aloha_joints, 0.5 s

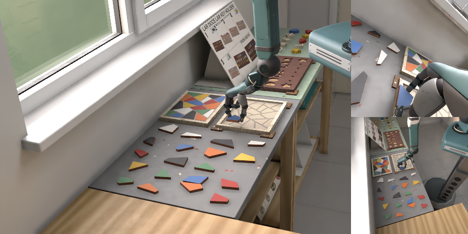R joints -34 70 113 -42 10, 436 281 60, -3 10 -99, 89 45 2, 23, tips 16 19 124, 15 70 126, 6 44 68. Torso joints 816. Base. Camera -1030 974 866, 85 -28 -44, -34 -94 -8
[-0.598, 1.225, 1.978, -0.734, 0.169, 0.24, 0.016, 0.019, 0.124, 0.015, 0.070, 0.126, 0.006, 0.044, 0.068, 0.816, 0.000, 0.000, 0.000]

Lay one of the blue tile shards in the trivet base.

[-0.553, 1.289, 1.888, -0.708, 0.162, 0.08, 0.015, 0.024, 0.124, 0.016, 0.065, 0.125, 0.006, 0.044, 0.068, 0.816, 0.000, 0.000, 0.000]
